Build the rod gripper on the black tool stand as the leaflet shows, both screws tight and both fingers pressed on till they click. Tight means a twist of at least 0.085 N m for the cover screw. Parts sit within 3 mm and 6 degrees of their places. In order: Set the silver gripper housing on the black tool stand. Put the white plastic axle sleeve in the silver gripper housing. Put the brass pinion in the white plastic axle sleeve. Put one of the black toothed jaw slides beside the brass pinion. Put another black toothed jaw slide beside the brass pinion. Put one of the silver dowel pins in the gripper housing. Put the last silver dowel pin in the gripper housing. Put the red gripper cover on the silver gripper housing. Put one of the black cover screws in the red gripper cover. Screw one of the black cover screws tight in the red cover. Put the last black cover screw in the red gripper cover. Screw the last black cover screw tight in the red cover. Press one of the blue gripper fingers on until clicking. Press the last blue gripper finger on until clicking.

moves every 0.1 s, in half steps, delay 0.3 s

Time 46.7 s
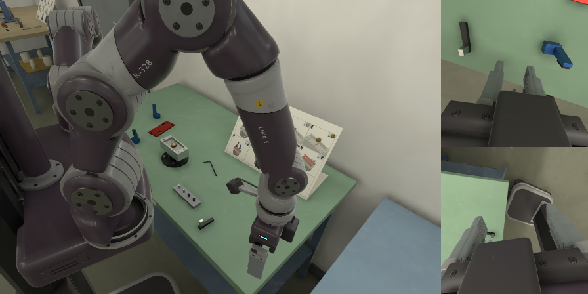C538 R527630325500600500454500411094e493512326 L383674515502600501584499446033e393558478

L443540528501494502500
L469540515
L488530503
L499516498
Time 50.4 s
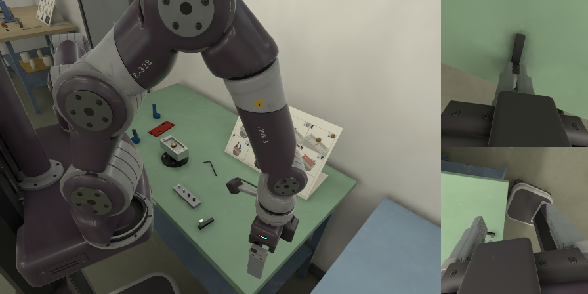C538 R527630325500600500454500411094e493512326 L362691525500600500588500452009e380585481

L552428472498480501500
L578452460498472499500
L593476453498468499500
L600486449498466499500
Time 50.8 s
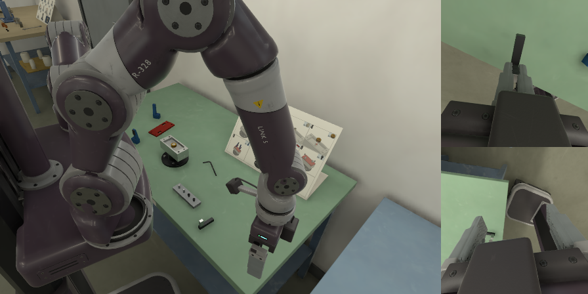C538 R527630325500600500454500411094e493512326 L366675523499600501590501457009e382569480

L600488449499464498500
L600488449499464498500
L600488447499464498500
L600488447499464498500
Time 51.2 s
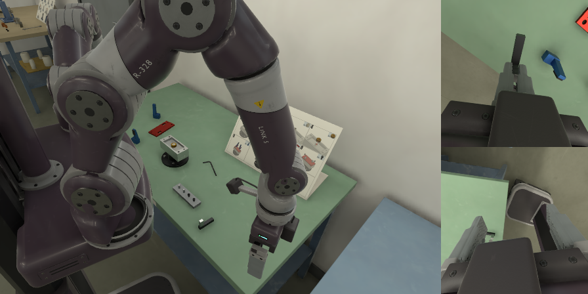C538 R527630325500600500454500411094e493512326 L386670514499600500598501481009e393556477

L600488449498464499500
L600488449498466499500
L600488449499466498500
L600488449499464498500
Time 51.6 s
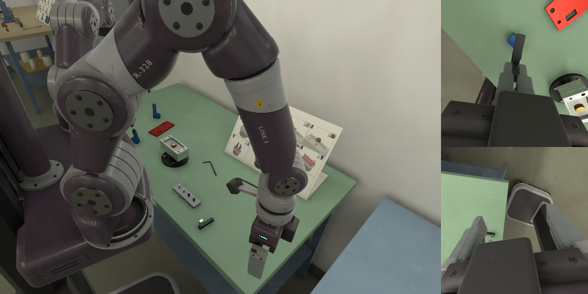C538 R527630325500600500454500411094e493512326 L408668503499600500600501508009e407548474

L599488451499464498500
L598490449499464498500
L600488447499464498500
L600488449499464498500
